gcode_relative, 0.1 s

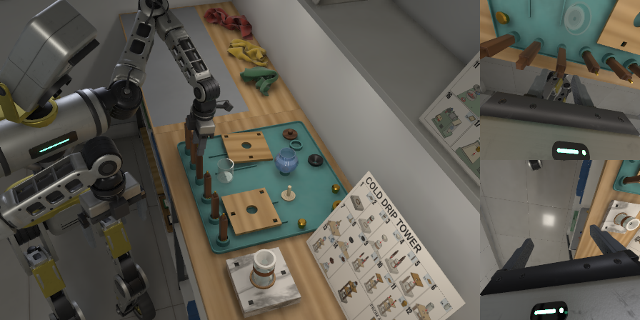R 403 4 361, 0 0 -100, 0 100 0, 110. L 123 414 170, -5 -13 -99, 93 -36 0, 46. Base. Camera 1059 -234 1205, -54 48 -69, 63 77 4

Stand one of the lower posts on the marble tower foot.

T2 G91 G1 X0.1 Y-0.2 Z-11.6
